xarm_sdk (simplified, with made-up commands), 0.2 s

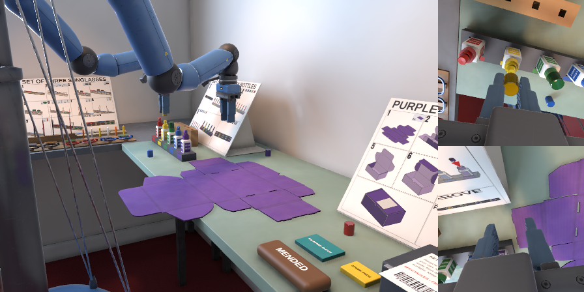R 554 -288 147, 0 0 -100, -59 -81 0, 38. L 599 25 150, 0 0 -100, -53 -85 0, 20. Base. Camera -612 -866 366, 86 45 -24, 47 -89 -1
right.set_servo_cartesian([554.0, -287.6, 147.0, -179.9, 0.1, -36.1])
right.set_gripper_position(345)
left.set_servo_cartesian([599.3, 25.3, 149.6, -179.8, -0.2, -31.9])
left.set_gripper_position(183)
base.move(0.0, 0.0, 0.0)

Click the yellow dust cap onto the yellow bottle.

right.set_servo_cartesian([554.3, -287.4, 146.8, -180.0, 0.1, -36.1])
left.set_servo_cartesian([599.6, 25.3, 144.3, -179.9, -0.3, -31.9])
left.set_gripper_position(0)
base.move(-0.1, 0.0, 0.0)
